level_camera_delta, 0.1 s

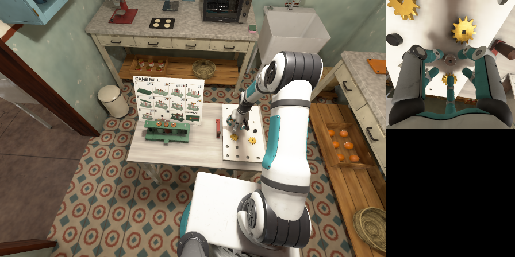R 272 882 532, 0 100 0, -73 0 68, 58, tips 0 -37 146, 35 -11 146, 21 30 146, -22 30 147, -35 -12 146. Base. Camera 926, 0 87 50, 100 0 0

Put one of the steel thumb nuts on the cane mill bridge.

R500506500500500500496t500503500i498501500m499498500r502497500l503501500 B500500500
